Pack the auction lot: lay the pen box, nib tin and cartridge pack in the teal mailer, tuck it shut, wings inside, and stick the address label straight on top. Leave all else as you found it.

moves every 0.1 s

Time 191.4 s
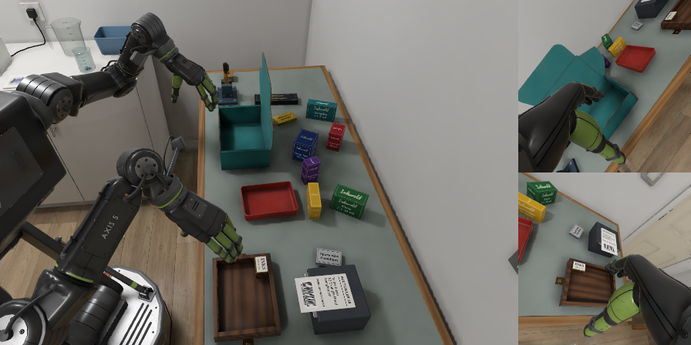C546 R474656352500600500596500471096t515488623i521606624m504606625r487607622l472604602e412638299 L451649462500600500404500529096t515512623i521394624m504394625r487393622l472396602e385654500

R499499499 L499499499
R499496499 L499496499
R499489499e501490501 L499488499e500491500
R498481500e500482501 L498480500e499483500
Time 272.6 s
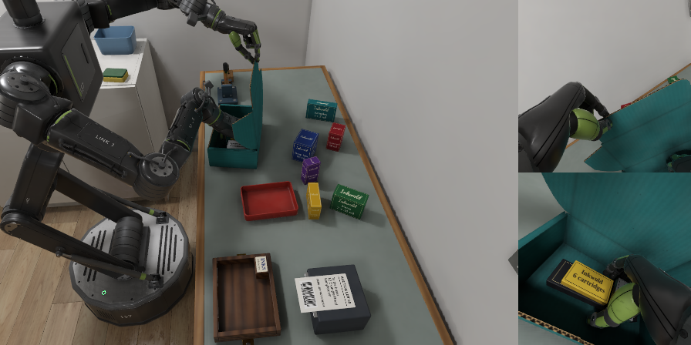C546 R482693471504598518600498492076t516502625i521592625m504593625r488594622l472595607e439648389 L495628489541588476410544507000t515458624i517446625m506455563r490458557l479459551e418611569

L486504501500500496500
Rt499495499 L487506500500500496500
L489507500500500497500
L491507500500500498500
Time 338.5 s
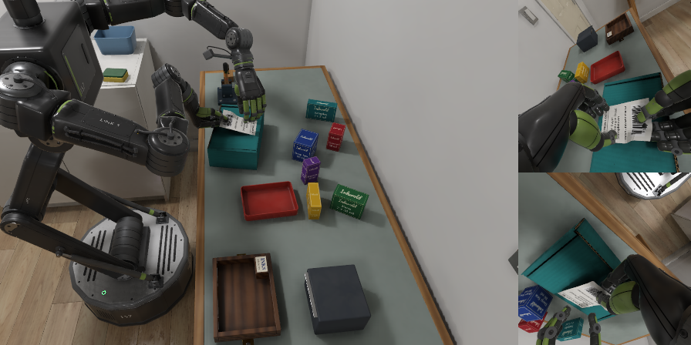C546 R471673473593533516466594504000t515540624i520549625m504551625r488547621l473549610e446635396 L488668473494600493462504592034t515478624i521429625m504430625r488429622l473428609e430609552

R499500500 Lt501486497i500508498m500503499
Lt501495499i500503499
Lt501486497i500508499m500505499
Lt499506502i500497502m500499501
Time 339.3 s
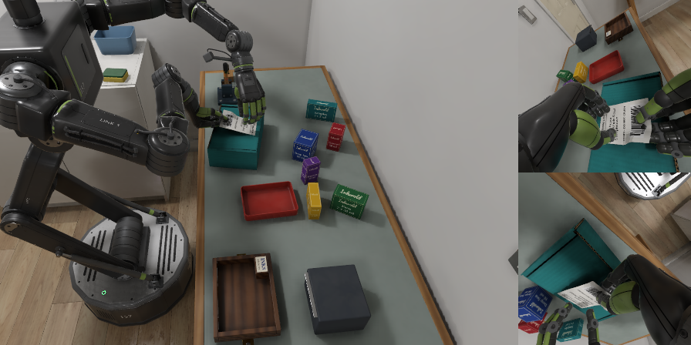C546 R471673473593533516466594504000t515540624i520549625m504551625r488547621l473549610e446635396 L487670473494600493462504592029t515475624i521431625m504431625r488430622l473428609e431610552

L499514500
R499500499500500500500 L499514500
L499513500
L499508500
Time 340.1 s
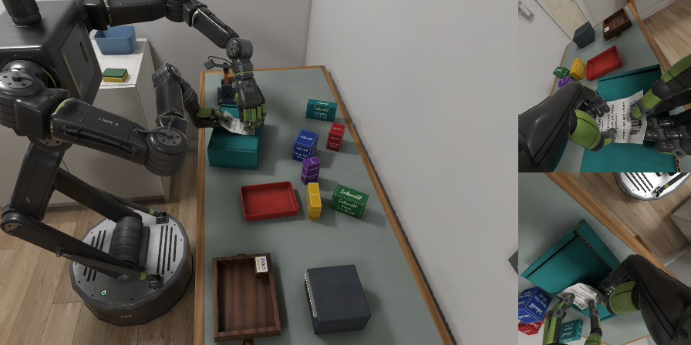C546 R471674473593534516465594504000t515539624i520550625m504551625r488547621l473549610e446635395 L488675473495600493462504592029t516476624i521431625m504431625r488430622l473428609e431613551

hold
Lm499499500
hold
Rt501512495i500492497m500500499 Lt497500500
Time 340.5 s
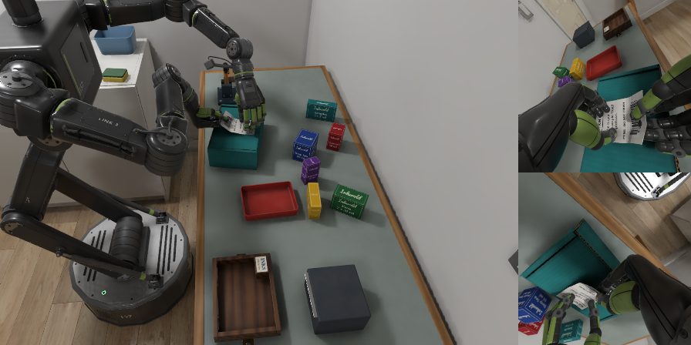C546 R471674473593534516465594504000t515539624i520550625m504551625r488547621l473549610e446635395 L488675473494600494462504592029t516475625i521431625m504431625r488430622l473428609e431613550

R499497500t500504499i500497499m500500499 Lm500498501
R498496500t500499500i500501500m500501500r500501500l500501500 L498507500
R497495500t500497500i500503500m500503500r500504500l500504500 L498505500
R495493500t500495500i500506501m500505500r500506500l499505500 Lt496500500
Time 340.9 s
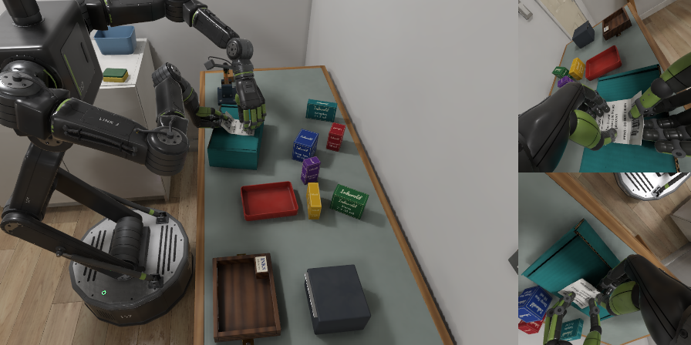C546 R471673473593533516466594504003t515537624i521556627m503555626r488549621l473551610e446635396 L488675473494600494462504592030t516476624i521431625m504431625r488430622l473428609e431613550

R493494499t500490500i500512499m500510500r500515501l500514500
R490496499t500495500i499511498m501509499r500511500
R485496498i499508497m501506498r500509500
R480497497i500501498m501503497l500504500
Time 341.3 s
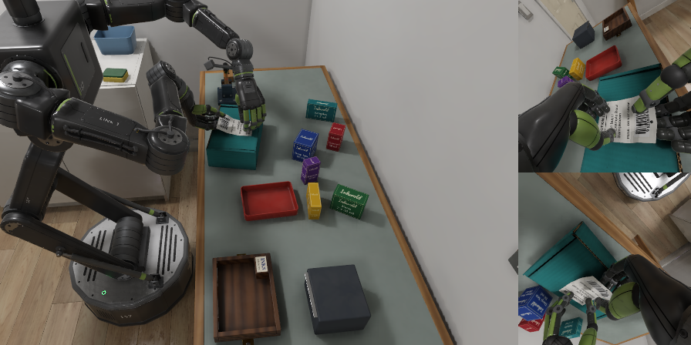C546 R467671473593533516466594504021t515531624i520568625m504565625r488562621l473564610e446635396 L488676473494600493462504592029t513475624i521431625m504430625r488430622l473428609e431613551

R478497497i500496500m501501498
R479496497i500495501m500498500e503494504
R482496497i500496501m500497501e505487504 Lt500501501m500499501
R485497497m499497501
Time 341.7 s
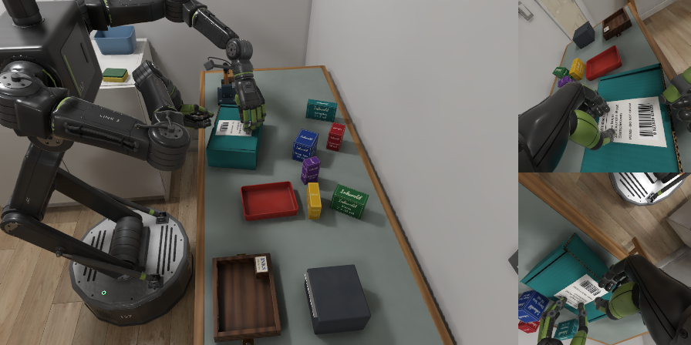C546 R459670472593533517466594504017t515531624i521563626m504564625r488563621l473565610e447633397 L488675473495600493462504592029t513475625i521431625m504430625r488430622l473428609e431613551

R489498498e502494503 Lt501502500
R493499498
R497498499e502494501 Lt502502500
hold
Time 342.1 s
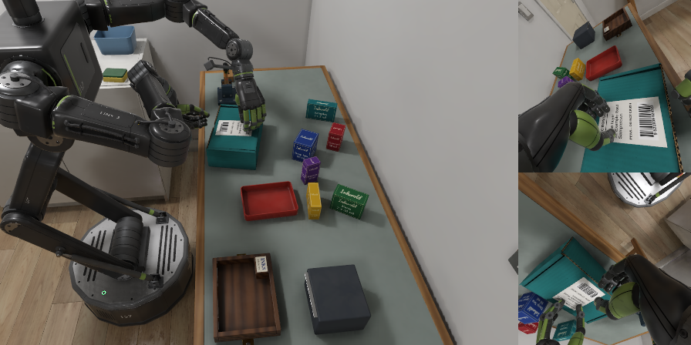C546 R456669471593533516466594504016t515531624i521562626m504563625r488563621l473565610e448630398 L488676473495600493462504592030t513476624i521431625m504431625r488430622l473428609e431613551

hold
Lt503501500
hold
hold
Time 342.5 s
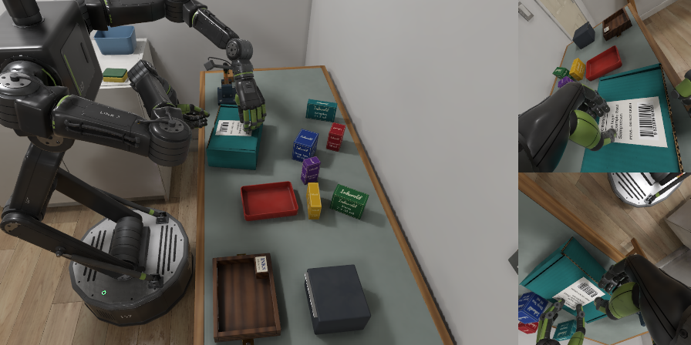C546 R456669471593533516466594504016t515531624i521562626m504563625r488563621l473565610e448630398 L488676473495600493462505592030t515476624i521431625m504431625r488430622l473428609e431613551

Lm500499501
R499500500 Lt502501501
hold
Lm500498501
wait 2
R500496494500499500500t500498500i500502500m500502500r500502500l500502500 L497498501500500499500
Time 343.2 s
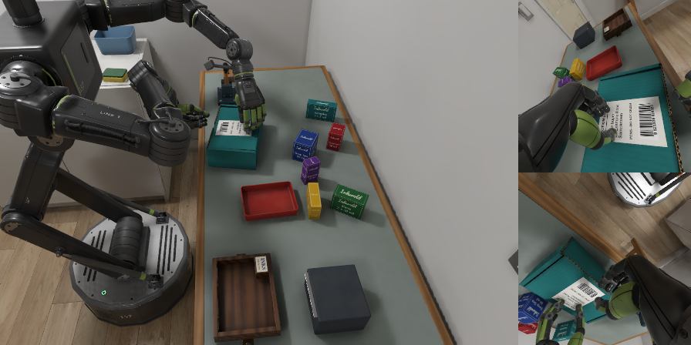C546 R456670471593533517466594504017t515531624i521562626m504563625r488563621l473565610e448630399 L488675473495600493462504592030t515475625i521431625m504431625r488430622l473428609e431613551

R500492486t500493500i500507500m500506500r500507500l500506500 L496493500499500498500t500495500i500505500m500504500r500506500l500505500
R501487476500498500500i500507500m500507500l500507500 L495490494499499498500t499494500m500506500
R502482467500497500500r500505500 L493490489t499493499i500505500m500506499r500506500l500505500
R504480460500496500500t500492500i500508500m500508500r500508500l500508499 L490496486t500493498i500503499m500502499r500503500l500504500
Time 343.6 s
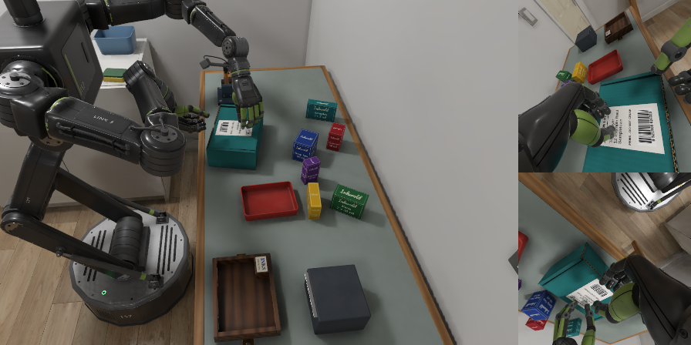C546 R457664460592533520465594502030t515525624i521569626m504570625r488570621l472572610e447627387 L486672471497600492461506592019t515470624i521436625m504436625r488436622l472433609e430611552

R505482458500496500500t500495500i500505500m500505500r500505500l500505499 L490503486t502479493i500510497m500506498
R508485458500496499500t500488500i500511500m500511500r500511500l500511500e479482445 L494507491t500494498i500503499m500502499
R510487458500496499500t500495500i500504500m500504500r500504500l500504500 L497509497t501487496i500507498m500504499
R510489459500497500500t500487500i500513500m500512500r500513500l501510500 L499508500t499511504i500494502m500498501
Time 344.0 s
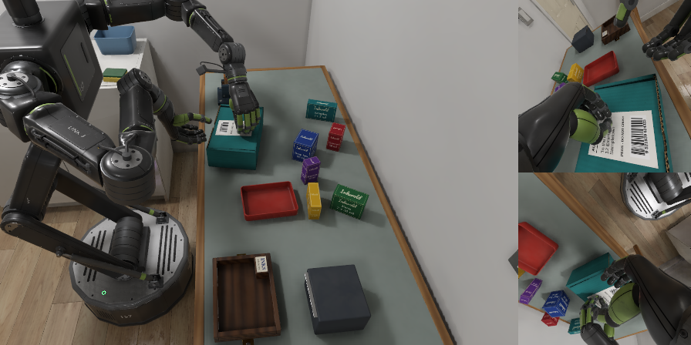C546 R461657441591533526466594501049t515515624i521579626m504579625r488579621l472581609e438619363 L484676467497600492462506592000t516456620i521443623m504439624r488437622l472435609e431612551

R510491459499497500500t500496500i500504500m500504500r500504500l500503500 L499505501t500500501i500500501m500501500
R510491458499497500500t500486500i500514500m500514500r500514500l500513497 L499503501t499511504i500496502m500498502
R511491458500497500500t500496500i500504500m500504500r500504500l500504500 L499502502t499509502
R512491457500496500500t500485500i500514500m500514500r500514500l500510497 L499497502t499511503i500498501m500497503
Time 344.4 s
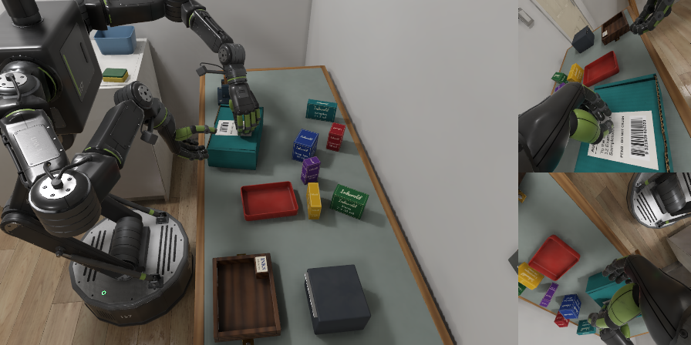C546 R466654422589533530466594498071t515504624i521590626m504590625r488591622l472592608e419614342 L484676467497600492461506592008t516463623i521439625m504440624r488437622l472435609e431613550

R512491458500496500500t500495500i500505500m500505500r500505500l500502500 L499491503t498512502m500496502
R510491464500497499500t500487499i500513499m500514500r500511500l500511495 L500489511e497493507
R508492469500498499500t500493499i500505499m500507499l500507497e467491485 L502490521t500501500m500500499
R505494479500498500500t500491498i500508498m500509499r500509500l500508496 L502497527t500497500
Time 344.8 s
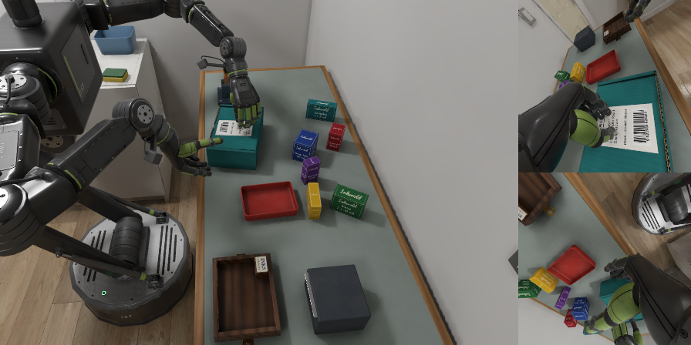C546 R470650407588532534466594497096t515491624i521602625m503603625r488602622l472602604e400611331 L485672473497600492462506592019t515472625i521438626m504437625r488437622l472435609e430610553

R504496488m501504500 L503501526
R501500495 L501509517
L500509507
L499507502
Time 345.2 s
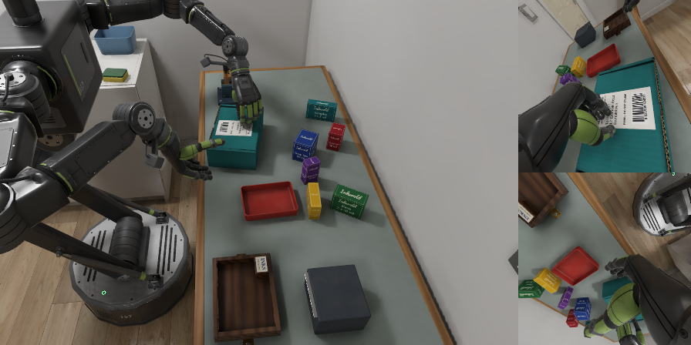C546 R471650405588533535466594497096t515487623i521605624m504606625r488607622l472604602e397610330 L486676479497600492461506592016t515469625i521438626m504438625r488437622l472435609e427613557

L499505501
Lt500499499
L498504500
L499499500
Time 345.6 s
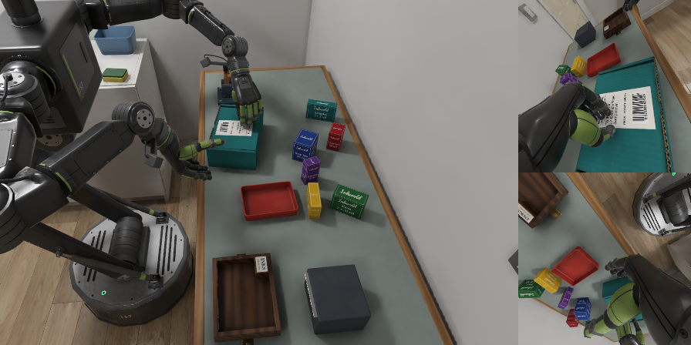C546 R471650405588533535466594497096t515487623i521605624m504606625r488607622l472604602e397610330 L486676479497600492461506592016t515469624i521438626m504438625r488437622l472435609e427613557

L498492499
L491489496
L483490493
L478497491
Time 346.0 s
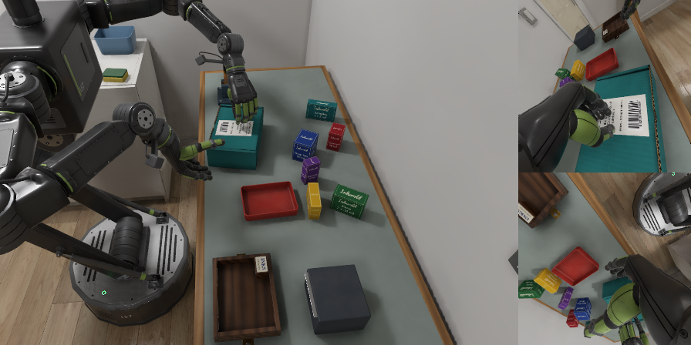C546 R471650405588533535466594497096t515487623i521605624m504606625r488607622l472604602e397610330 L481673476497600492461506592015t515468624i521438626m504438625r488437622l472435609e427611558

L479504491
L487508494
L495509498
L497508500e501503498
